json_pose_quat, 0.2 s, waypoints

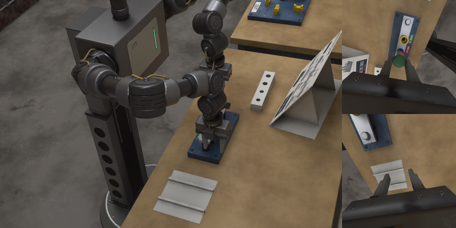R 501 -199 182, 0 0 -100, 100 8 0, 50. L 419 17 249, 0 0 -100, -100 -8 0, 33. Base. Camera 967 -1171 1304, -41 63 -66, 88 47 -10
{"right": {"position": [0.501, -0.199, 0.182], "rotation": [0.000, 0.678, 0.735, -0.001], "gripper": 0.050}, "left": {"position": [0.419, 0.017, 0.249], "rotation": [0.002, -0.734, 0.679, 0.001], "gripper": 0.033}, "base": [0.000, 0.000, 0.000]}

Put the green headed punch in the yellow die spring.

{"left": {"position": [0.408, -0.023, 0.227], "rotation": [-0.001, -0.736, 0.676, 0.000], "gripper": 0.000}}
